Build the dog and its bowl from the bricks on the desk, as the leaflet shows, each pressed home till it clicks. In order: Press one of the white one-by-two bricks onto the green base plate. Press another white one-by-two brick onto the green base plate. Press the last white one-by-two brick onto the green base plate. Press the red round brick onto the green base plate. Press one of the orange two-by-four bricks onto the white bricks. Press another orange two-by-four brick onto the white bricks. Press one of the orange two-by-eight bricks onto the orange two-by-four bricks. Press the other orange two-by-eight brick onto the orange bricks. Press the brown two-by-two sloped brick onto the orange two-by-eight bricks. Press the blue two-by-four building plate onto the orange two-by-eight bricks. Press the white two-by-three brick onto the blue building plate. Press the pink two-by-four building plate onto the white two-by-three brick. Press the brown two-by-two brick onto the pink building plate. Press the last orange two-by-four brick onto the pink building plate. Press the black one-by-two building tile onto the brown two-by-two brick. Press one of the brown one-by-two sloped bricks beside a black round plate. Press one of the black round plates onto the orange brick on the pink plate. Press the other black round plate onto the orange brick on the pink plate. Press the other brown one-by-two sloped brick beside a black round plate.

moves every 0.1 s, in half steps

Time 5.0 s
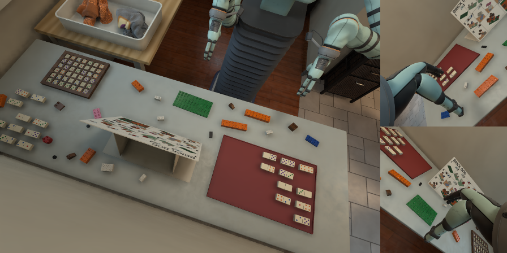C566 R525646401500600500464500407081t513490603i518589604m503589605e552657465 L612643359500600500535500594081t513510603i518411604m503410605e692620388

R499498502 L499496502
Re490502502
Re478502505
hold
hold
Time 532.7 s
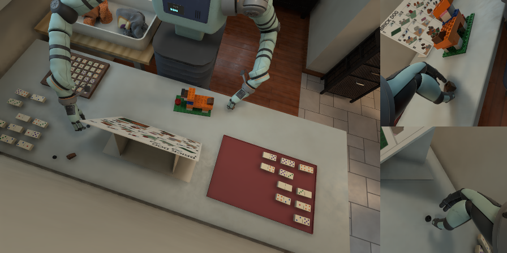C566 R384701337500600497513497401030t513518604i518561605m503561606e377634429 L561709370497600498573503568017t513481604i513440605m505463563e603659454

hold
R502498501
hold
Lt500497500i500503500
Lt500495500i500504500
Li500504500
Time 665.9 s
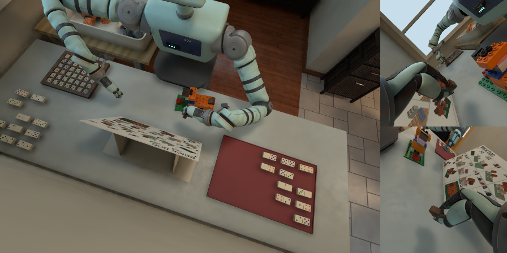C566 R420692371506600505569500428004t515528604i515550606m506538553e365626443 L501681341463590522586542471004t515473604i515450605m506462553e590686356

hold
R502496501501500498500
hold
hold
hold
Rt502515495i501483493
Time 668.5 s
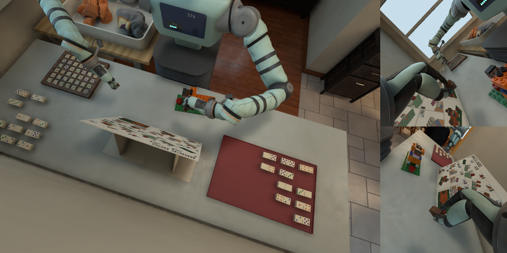C566 R421674371506600506569500428004t515527604i514550606m506538552e366617446 L501663341463590522586542471004t514473604i514450605m506462553e595654359

R512494503 L503496508497504501500
R524496505501500498500 L504498511496510500500
R546496506503498497500 L504498515495518498500
R566496506504496495500 L508498521493524497500
R576494506504496495500 L508498526490528498500
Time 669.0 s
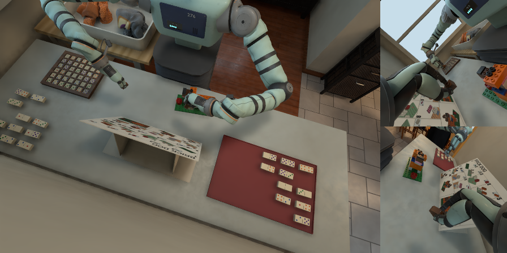C566 R432674372509599509570500429004t515527604i514550606m506538552e366620441 L502664345468592523581539457004t514473604i514450605m506462553e594653357

R580494508504496495500 L509498528490530498500
R580496508504496495500 L509500528491530496500
R579498510505496494500 L510498527490530498500
R581500511505496494500t499515495 L509498528490530498500
R581502511504496495500 L509500528491530496500
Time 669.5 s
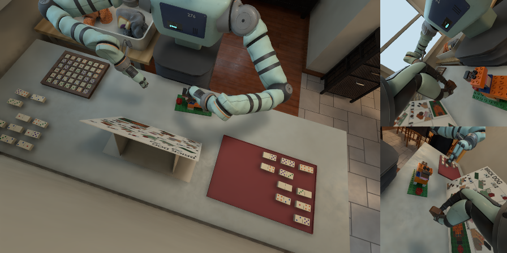C566 R454674374513598514573500432004t514527604i514550606m506538552e370629425 L505664352477595522566532432004t514473604i514450605m506462553e592650354

R579504510502496495500 L509500528491530496500
R579506510503496493500 L509498528490532498500
R575508510505498494500e541544444 L509500528492532498500
R568508511504498495500 L509500528491530496500
R549504509502498496500 L509500528491530496500
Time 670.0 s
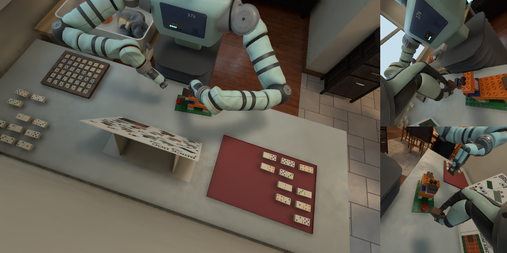C566 R475677376516597519575500434004t513527604i514550606m506538552e380640408 L508665359485597519543523413004t514473604i514450605m506462553e588647351

R528498506501498498500 L508500530490530498500
R514498504 L506500529490530498500
L504502530491530496500
L501506531491530496500
L500510533490530498500
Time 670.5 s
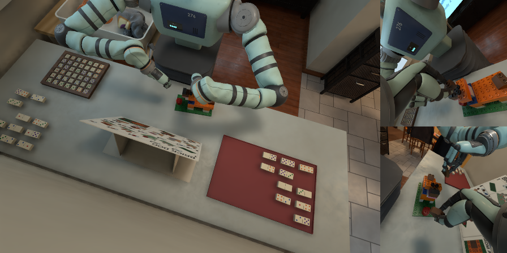C566 R477677376517597519575500434004t512527604i514550606m506538552e382641405 L509667367493599513517514402004t514473604i514450605m506462553e583645347

R499496502 L500510533490530498500
L500508533490530498500
L500510533491530496500
Rt503515495 L501512531491530496500
L501516527492524498500
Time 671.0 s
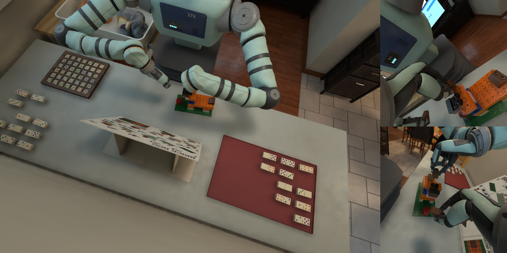C566 R477677376517597519575500434004t513527604i514550606m506538552e382641405 L509671375498600505489504401004t514473604i514450605m506462553e575645344

L501522522494518499500
L500524513498510499500
L500520504500504500500
L501510503
hold
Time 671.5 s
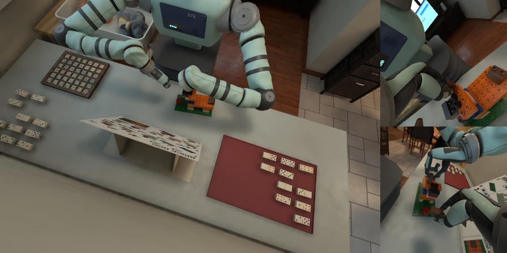C566 R477677376517597519575500434004t514527604i514550605m506538552e382641405 L509676377499600503482503402004t514473604i514450605m506462553e572648345

hold
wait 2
L500500500
L500504500500498500500
L499504502
L499504502499498497500
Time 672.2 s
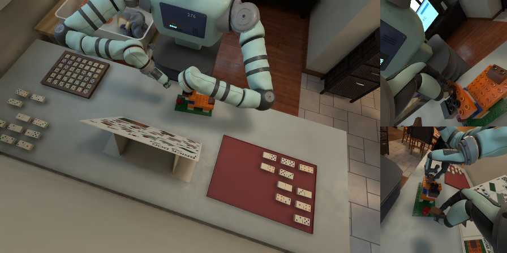C566 R477677376517597519575500434004t514527604i514550605m506538552e382641405 L509678377499600503483503401004t514473604i514450605m506462553e573649345

L501502503
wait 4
L500498504
hold
hold
L500498500
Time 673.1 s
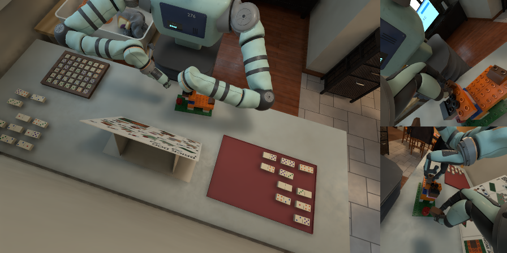C566 R477677376517597519575500434004t514527604i514550605m506538552e382641405 L509678377500600503484503401004t514473604i514450605m506462553e572649345

L500500500e500510504
hold
L501498503
hold
hold
hold
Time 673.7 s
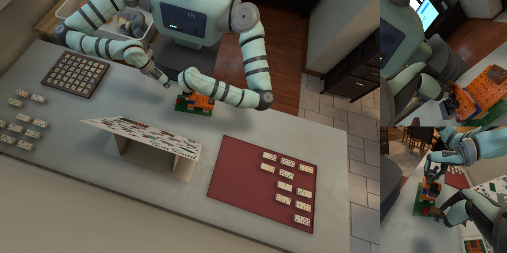C566 R477677376517597519575500434004t514527604i514550605m506538552e382641406 L509678377500600503484503401004t514473604i514450605m506462553e572650346

L501498503499500502500
L501498503501500503500
hold
L501498503
L501500503
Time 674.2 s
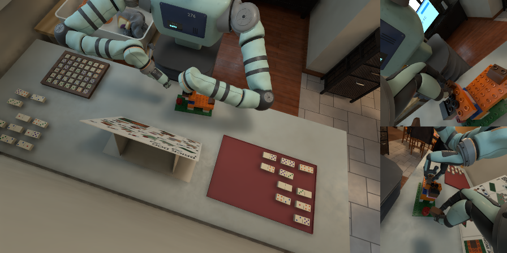C566 R477677376517597519575500434004t514527604i514550605m506538552e382641406 L509679377498600504484503401004t514473604i514450605m506462553e573651346

hold
L502500501
hold
L502502501
hold
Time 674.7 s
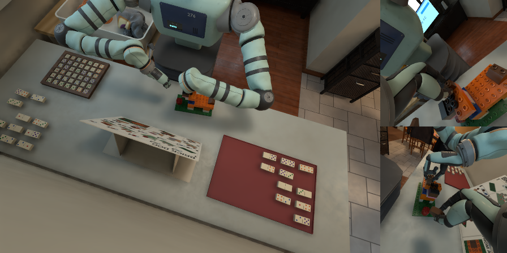C566 R477677376517597519575500434004t514527604i514550605m506538552e382641406 L509679377499600504484503401004t514473604i514450605m506462553e573651346

L499502502
hold
L501502503
L502504501
hold
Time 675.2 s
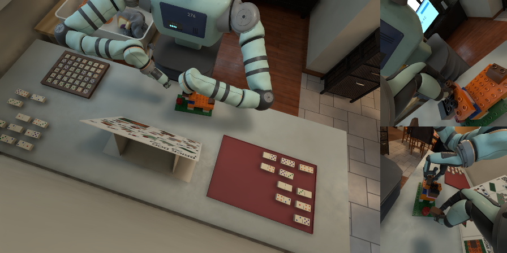C566 R477677376517597519575500434004t514527604i514550605m506538552e382641406 L509680377498600504484503401004t514472604i514450605m506462553e573651347

hold
L499504502
hold
L501506503
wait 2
L499508502
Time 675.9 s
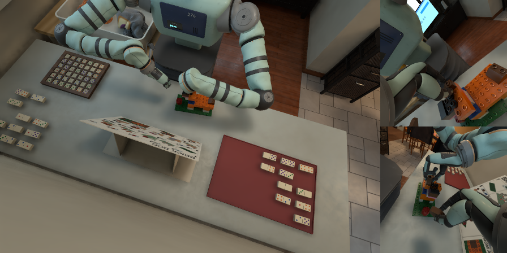C566 R477677376517597519575500434004t514527604i514550605m506538552e382641406 L509680377498600503484503401004t514472604i514450605m506462553e573652347

hold
L502498501500500500500
hold
hold
hold
hold
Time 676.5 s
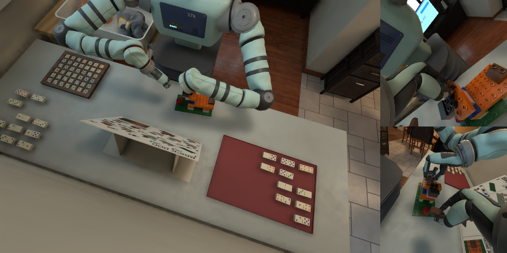C566 R477677376517597519575500434004t514527604i514550605m506538552e382641406 L509680377498600503484503401004t514472604i514450605m506462553e573651347

hold
Lt502481493i503518492
L499500502t502478491i503521490
L499500502501500498500i501522489
L499502502499500497500i499522489
hold
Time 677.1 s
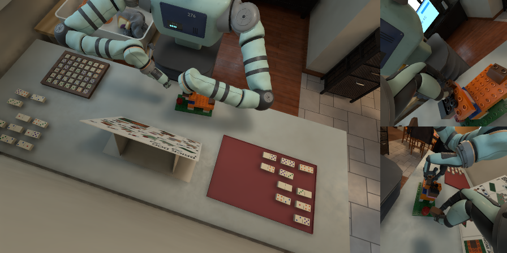C566 R477677376517597519575500434004t514527604i514550605m506538552e382641406 L509680377499600503484503401003t515472604i515450605m506462553e573651346

L499502502
L499504502501500498500
hold
L499506502499500497500
hold
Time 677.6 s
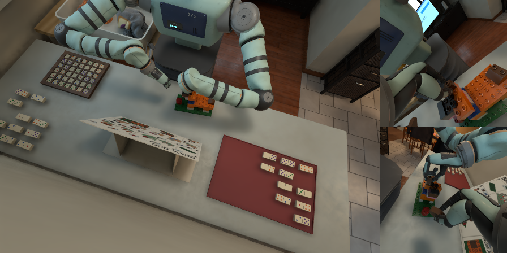C566 R477677376517597519575500434004t514527604i514550605m506538552e382641406 L509680377501600503484503401003t513472604i513450605m506462553e572651346

L499508502501500498500
L499508502501500498500
L497510501
L497510501501500498500
L499510502502500496500
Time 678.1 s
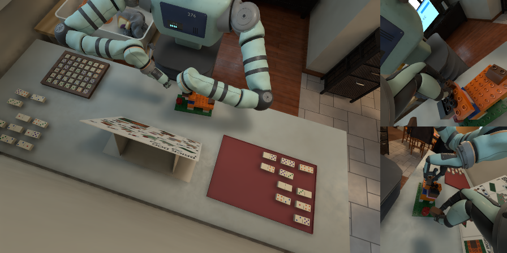C566 R477677376517597519575500434004t514527604i514550605m506538552e382641406 L509680377502600502484503401003t514472604i513450605m506462553e571650346

L499512502
L499512502501500498500
L500498500500500500500
L502498501
hold
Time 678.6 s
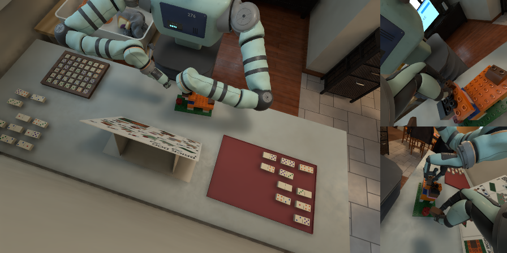C566 R477677376517597519575500434004t514527604i514550605m506538552e382641406 L509680377503600502484503401003t513472604i513450605m506462553e571650345

hold
hold
hold
Lt502484494i503516494
L501498503t501495499i501505499
Lt500501500i500499500
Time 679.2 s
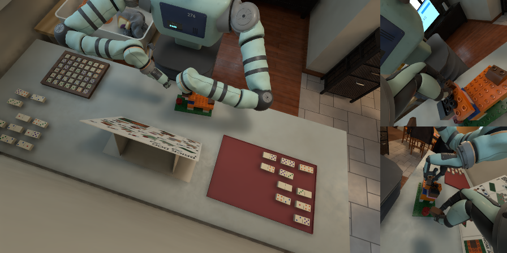C566 R477677376517597519575500434004t514527604i514550605m506538552e382641406 L509680377503600503484503401005t514473604i514449605m506462553e571650345

Lt500502500
Lt500502500i500499500
Li500499500
hold
Lt500501500
hold
L501496503
Lt500501500
L501494503
hold
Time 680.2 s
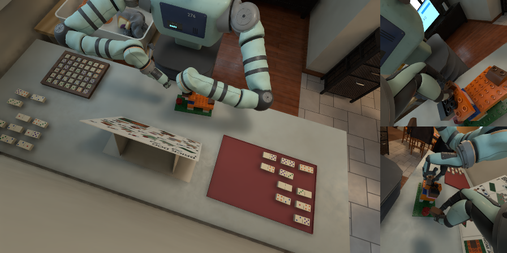C566 R477677376517597519575500434004t514527604i514550605m506538552e382641406 L509679377503600503484503401008t513476604i513447605m506462553e571649345

hold
hold
hold
Lt500498501i500503500m500501510
Lt499497501i500505500
L499498502t499496500i500505500
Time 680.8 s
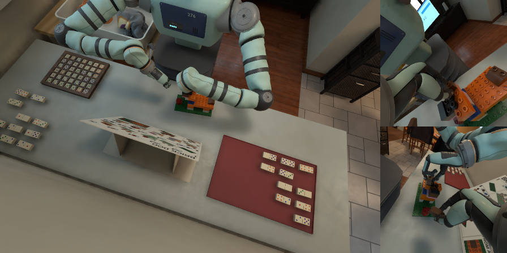C566 R477677376517597519575500434004t514527604i514550605m506538552e382641406 L509679377503600503484503401006t513475605i513449606m506463562e571649345

Lt500495499i500505499m500500502
Lt501486495i502513494m500500498
Lt502478491i504521490
Lt502477490i504522489m500500497
Lt502477490i504523489m500500497
Li504523489
Lm500500497
